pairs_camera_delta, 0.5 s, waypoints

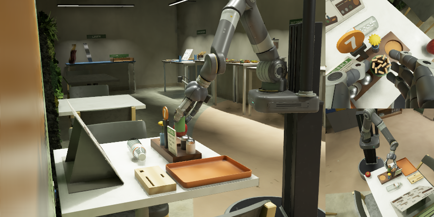R 79 34 1527, -49 79 38, 42 -17 89, 43, tips 0 -33 176, 30 28 177, 0 33 179, -30 29 178. Base. Camera 1214, -3 -98 -18

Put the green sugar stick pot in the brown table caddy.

position x=+1 y=+54 z=+13 rotation rx=+0.8 ry=+8.0 rz=+1.8 grip=-15 thumb thumb_x=+0 thumb_y=+4 thumb_z=-1 index index_x=+0 index_y=+0 index_z=+0 middle middle_x=+0 middle_y=-6 middle_z=-1 ring ring_x=+0 ring_y=+1 ring_z=+0 | base forward=+0 left=+0 turn_left=+0.0
